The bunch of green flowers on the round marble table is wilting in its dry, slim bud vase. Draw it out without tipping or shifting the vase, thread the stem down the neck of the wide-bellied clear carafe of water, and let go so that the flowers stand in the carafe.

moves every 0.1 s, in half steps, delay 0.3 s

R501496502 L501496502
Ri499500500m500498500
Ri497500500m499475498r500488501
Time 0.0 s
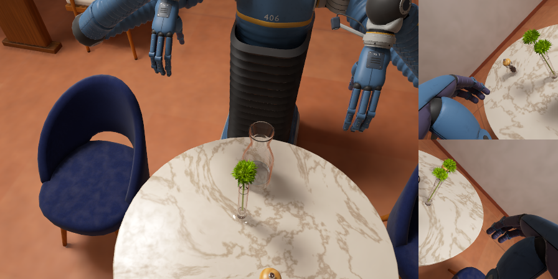C552 R471654449500600500473500404116t515473639i523611642m506611642r489611637e389674516 L584655398500600500526500596116t515527639i523389642m506389642r489388637e677687437

R499498503i495500500m499442479r499450491
Ri494500500m500433453r500428464
Ri495500500m501454450r502439437
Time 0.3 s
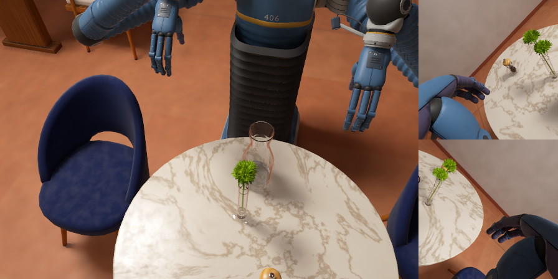C552 R471654449500600500473500404116t515473639i522611642m506604642r489609638e389674516 L584655398500600500526500596116t515527639i523389642m506389642r489388637e677687437

Rm502482463r502472446
Rm501496484
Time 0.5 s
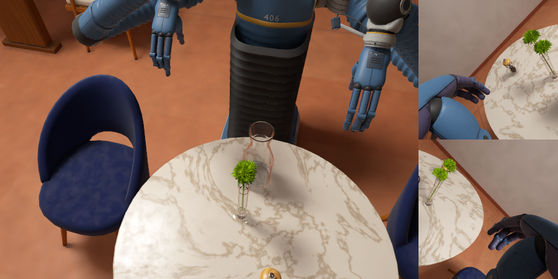C552 R471654449500600500473500404093t515473639i518611642m505552619r489559626e389674517 L584655398500600500526500596116t515527639i523389642m506389642r489388637e677687437

Rm500499492r501500492
Rm500500497
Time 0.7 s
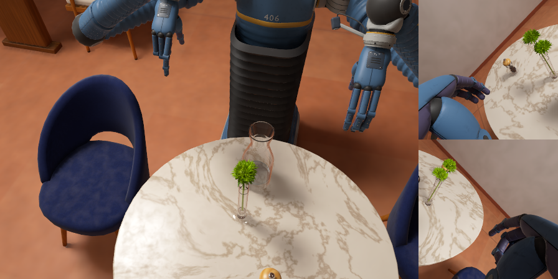C552 R471654449500600500473500404085t515473639i515611642m506535588r490531579e389674517 L584655398500600500526500596116t515527639i523389642m506389642r489388637e677687437

R503498501
R508502498502496499500r500500499
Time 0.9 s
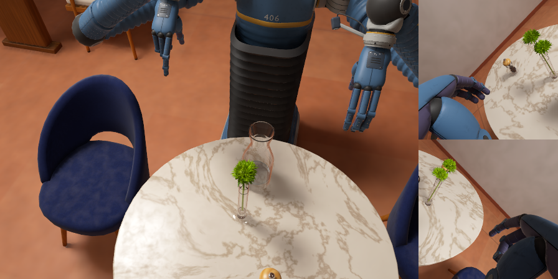C552 R471654449500600500473500404085t515473639i515611642m506534582r491531572e389674517 L584655398500600500526500596116t515527639i523389642m506389642r489388637e677687437

R515510489506488494500e500506500
R521520481510482490500e499504503
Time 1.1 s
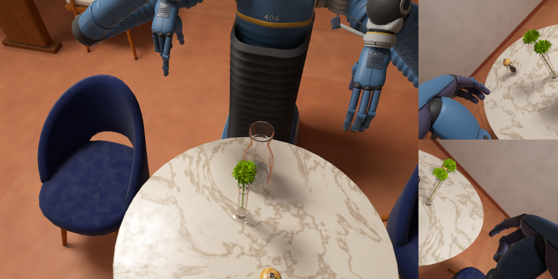C552 R471654449500600500473500404084t515473639i515611642m507534581r491531571e389674516 L584655398500600500526500596116t515527639i523389642m506389642r489388637e677687437

R529526474513476486500e500506500
R540534470514472480500e502508496
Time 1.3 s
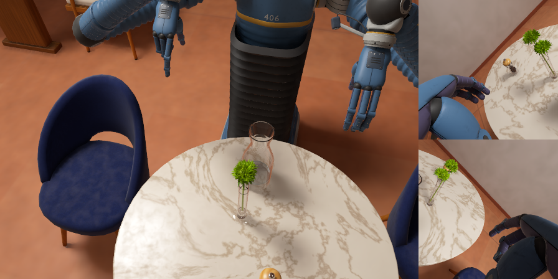C552 R473655448502600502477503403084t515473639i515611642m507534581r491531571e390674516 L584655398500600500526500596116t515527639i523389642m506389642r489388637e677687437

R548540463517468474500e502510496 L499498503
R552542458518466467500e503510498
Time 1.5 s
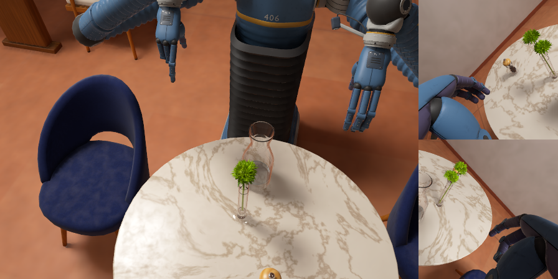C552 R476658445506600508486508401084t515473639i515611642m507534581r491531570e390674516 L584655398500600500526500596116t515527639i523389642m506389642r489388637e677687437

R556542456515466459500e502512499
R558540452514470453500e502514499
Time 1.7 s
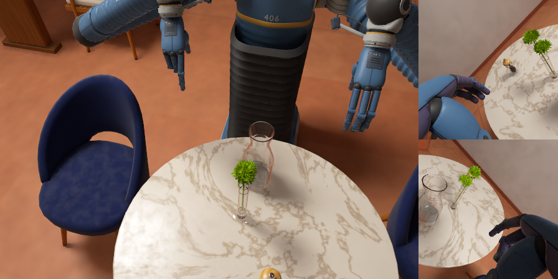C552 R482663442513598515499516401084t515473639i515611642m507534581r491531570e390675516 L584655398500600500526500596116t515527639i523389642m506389642r489388637e677687436

R554538446511476447500e502516496
R547528438509482444500e503512498
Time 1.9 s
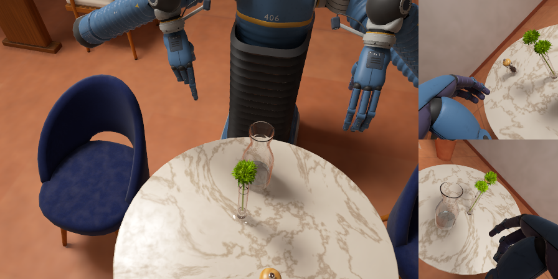C552 R488667437524594524514521403084t515473639i515611642m507534581r491531570e390675515 L584655398500600500526500596116t515527639i523389642m506389642r489388637e677686437

R538528430507490440500e503516498
R525520419504500440500e503512498
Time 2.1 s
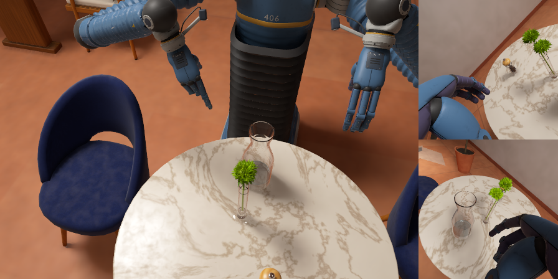C552 R495671432538587532527522406084t515473639i515611642m507534581r491531570e390676515 L584655398500600500526500596116t515527639i523389642m506389642r489388637e677687437

R510522409501510442500e502516499
R494522402498520445500e502516499
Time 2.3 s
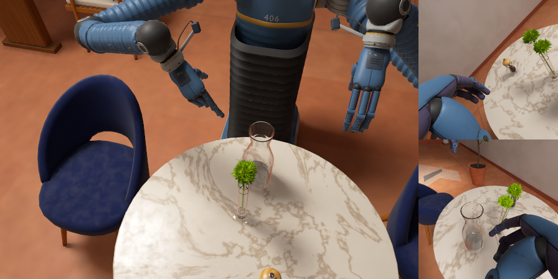C552 R501674424553576537536519409084t515473639i515611642m507534581r491531570e391677514 L584655398500600500526500596116t515527639i523389642m506389642r489388637e677686437

R477524397497528451500e502514499
R461526398498532457500e503514498
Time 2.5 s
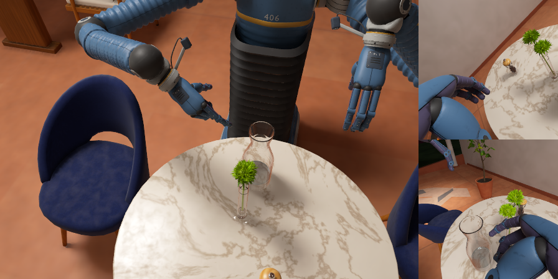C552 R503676415569562537538512408084t515473639i515611642m507534581r491531570e391678514 L584655398500600500526500596116t515527639i523389642m506389642r489388637e677687437

R451530399498534464500e502512496
R444532408496536470500e502512496
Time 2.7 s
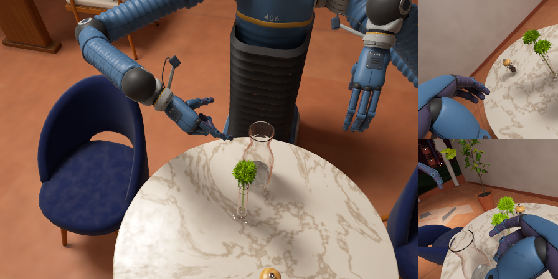C552 R502678403582549530531506405084t515473639i515611642m507534581r491531570e391679514 L584655398500600500526500596116t515527639i523389642m506389642r489388637e677687437

R441534419498536476500e503512498
R445528433499532482500e505508497
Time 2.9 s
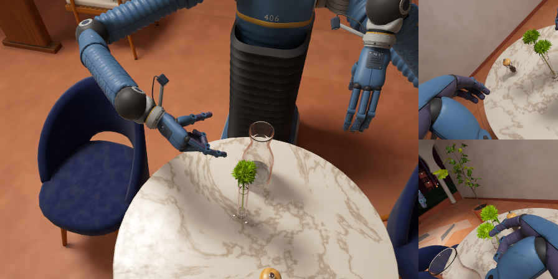C552 R497680391591537519520502402084t515473639i515611642m507534581r491531570e391679514 L584655398500600500526500596116t515527639i523389642m506389642r489388637e677687437

R452526449500526488500e504508495
R466522465500520493500e504510495
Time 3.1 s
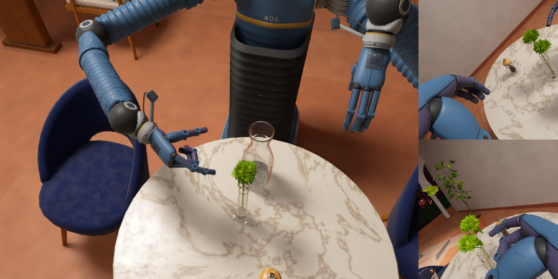C552 R491684381596529507508500400084t515473639i515611642m507534581r491531570e391680514 L583655398500600500526500596116t515527639i523389642m506389642r489388637e677687436

R478510478498512497500e504506495
R492498493e504502495
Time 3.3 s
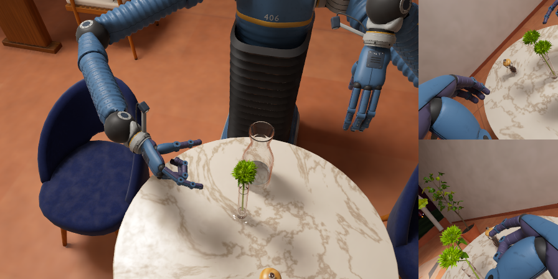C552 R486687375597524498498500400084t515473639i515611642m507534581r491531570e391680514 L584655398500600500526500596116t515527639i523389642m506389642r489388637e677687437

R498500501500502500500e503506494
hold
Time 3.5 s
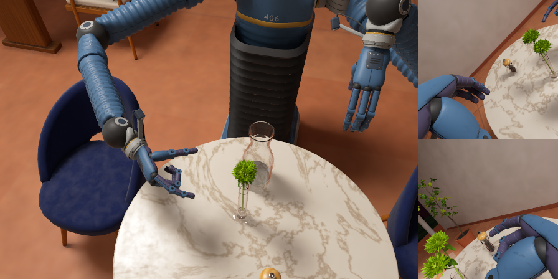C552 R483688372597523494494500400084t515473639i515611642m507534581r491531570e391680514 L583655398500600500526500596116t515527639i523389642m506389642r489388637e677686437

R501496502
hold
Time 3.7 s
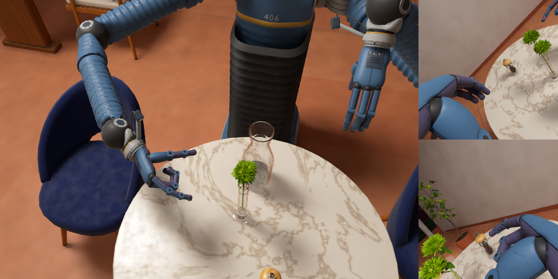C552 R483689372597522493493500400084t515473639i515611642m507534581r491531570e391680515 L584655398500600500526500596116t515527639i523389642m506389642r489388637e677687437

hold
R502496503
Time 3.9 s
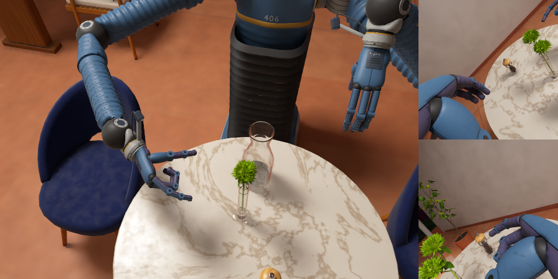C552 R483689372597522493493500400084t515473639i515611642m507534581r491531570e391680514 L583655398500600500526500596116t515527639i523389642m506389642r489388637e677687436

R502494503
hold
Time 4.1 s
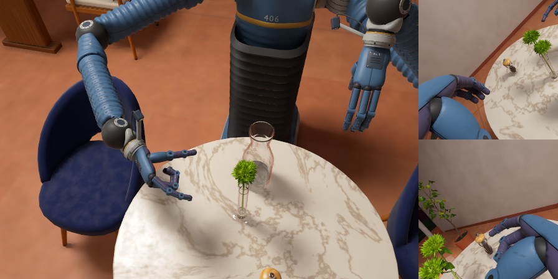C552 R483689372597522493493500400084t515473639i515611642m507534581r491531570e391680515 L584655398500600500526500596116t515527639i523389642m506389642r489388637e677687436

R500494504
hold
hold
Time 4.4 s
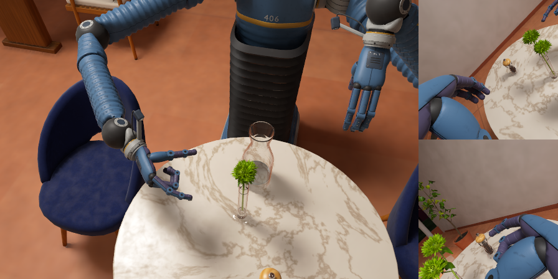C552 R483688372597522493493500400084t515473639i515611642m507534581r491531570e391680515 L584655398500600500526500596116t515527639i523389642m506389642r489388637e677687436

R516500500t500502501i500498500e513518486
R533504497t500505502i500494500e518530480
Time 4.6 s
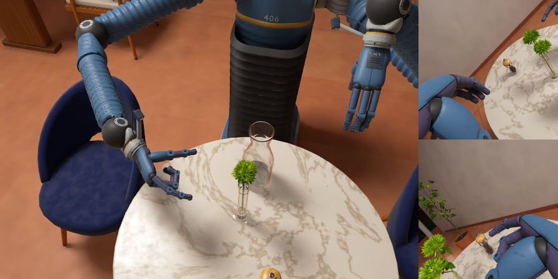C552 R483688372597522493493500400084t515473639i515611642m507534581r491531570e391680515 L584655398500600500526500596116t515527639i523389642m506389642r489388637e677687436

R551508496t500508502i500491500e524536474
R561512494t500510502i500490500e524530470
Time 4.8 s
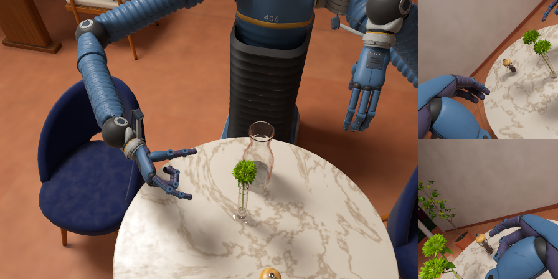C552 R483688372597523493493500400084t515473639i515611642m507534581r491531570e391681514 L584655398500600500526500596116t515527639i523389642m506389642r489388637e677687437

R565510497t500510502i500490500
R561512497t500508502i500490500
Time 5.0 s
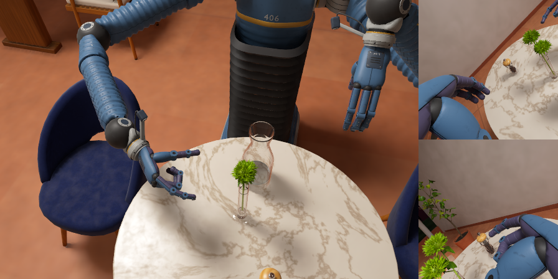C552 R487689371597523493493500400079t515476640i515606642m507534581r491531570e393684512 L584655398500600500526500596116t515527639i523389642m506389642r489388637e677686437

R547504498t500510500i500490500
R532504500i500490500
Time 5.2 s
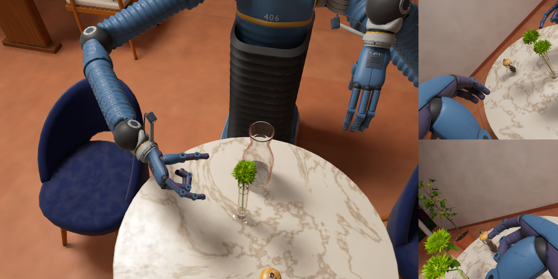C552 R494691371597523493493500400068t515483641i515600642m507534581r491531570e395685510 L584655398500600500526500596116t515527639i523389642m506389642r489388637e677687437

R516500500i500489500
R505498501t500505500i500489500
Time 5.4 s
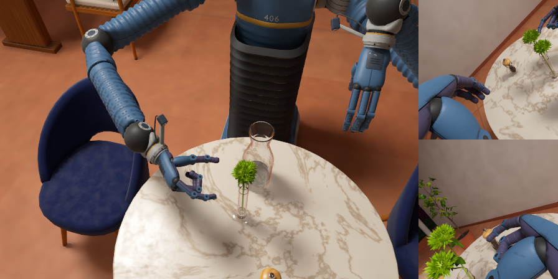C552 R500692370597522493493500400060t515488643i515593642m507534581r491531570e397685507 L584655398500600500526500596116t515527639i523389642m506389642r489388637e677687436

Rt500507499i500495500
Rt500509499i500495500
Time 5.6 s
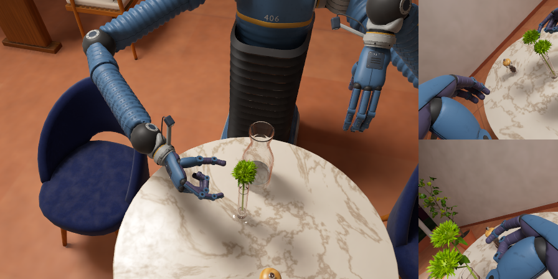C552 R503693370597523493493500400051t515494642i515586642m507534581r491531570e397685506 L584655398500600500526500596116t515527639i523389642m506389642r489388637e677687436

Rt500507501i500496500
hold
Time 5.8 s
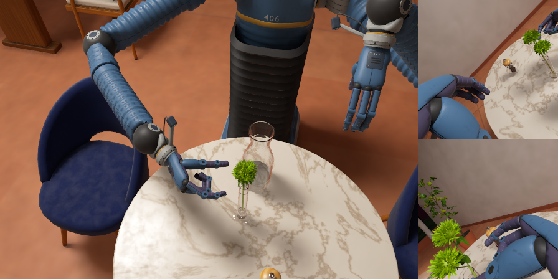C552 R504693370597523493493500400047t515495643i515579642m507534581r491531570e397685506 L584655398500600500526500596116t515527639i523389642m506389642r489388637e677687437

R498496501t500505501
Rt499504500
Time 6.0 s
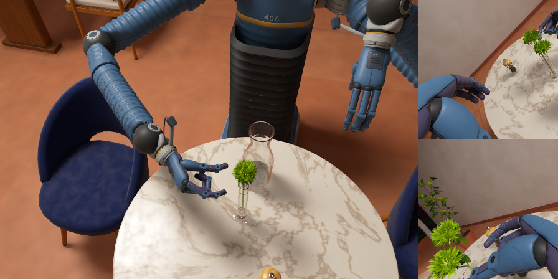C552 R504693370597522493493500400041t515500643i515577642m507535581r491531570e397685506 L584655398500600500526500596116t515527639i523389642m506389642r489388637e677687437

Rt499504500
Rt499502500i500497499
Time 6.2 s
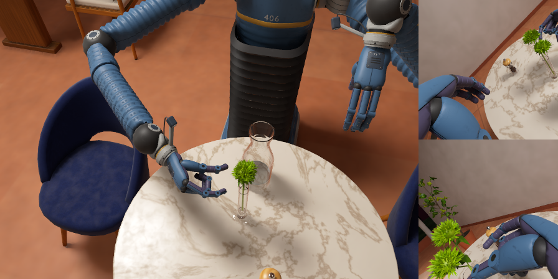C552 R504693370597523493493500400037t516503643i515575642m507535580r491531570e397685506 L584655398500600500526500596116t515527639i523389642m506389642r489388637e677687437

Rt500507501i501492498m500499497r500501498
Rt500502500i500501500m500499500r500501500
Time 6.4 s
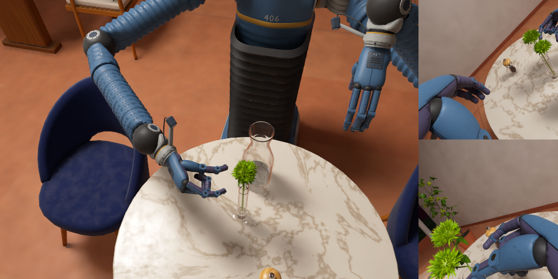C552 R503693370597523493493500400035t515505643i515575642m507535580r491531570e397685506 L584655398500600500526500596116t515527639i523389642m506389642r489388637e677687437

R505498501r500500501
R516500500t499499500
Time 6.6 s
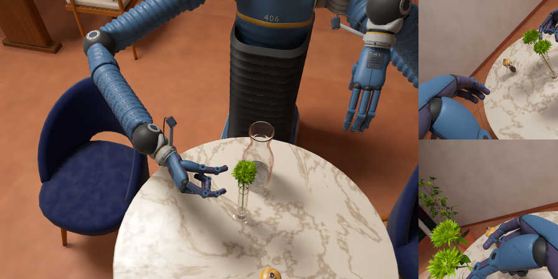C552 R503693370597523493493500400033t515506644i515573642m506535580r491531570e397685506 L584655398500600500526500596116t515527639i523389642m506389642r489388637e677687436

R532504500
R543506498
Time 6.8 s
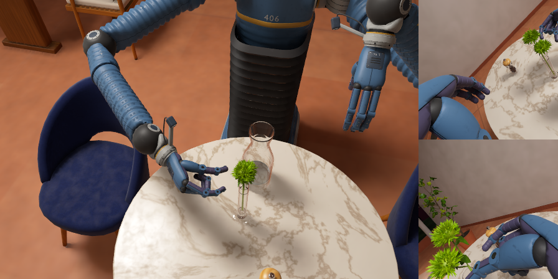C552 R503693370597523493493500400030t516508644i515572641m506535580r491532570e398685506 L584655398500600500526500596116t515527639i523389642m506389642r489388637e677687436

R546508499
R545508497e522498474
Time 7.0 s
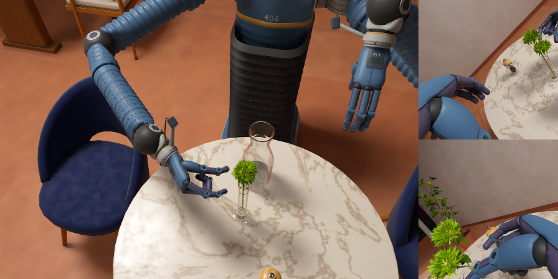C552 R506694369597522493493500400033t516507644i515575642m506535580r491532571e399685505 L584655398500600500526500596116t515527639i523389642m506389642r489388637e677687437

R537506500
R528502500
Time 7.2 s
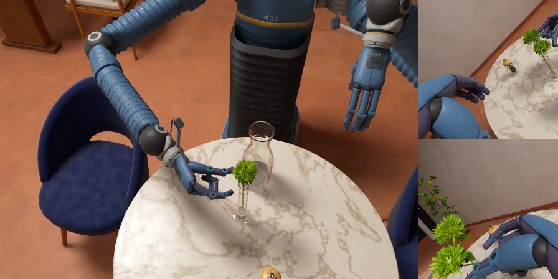C552 R511695369597522493493500400033t516507644i515575642m506535580r491532571e400684503 L584655398500600500526500596116t515527639i523389642m506389642r489388637e677687436

R517500502
hold
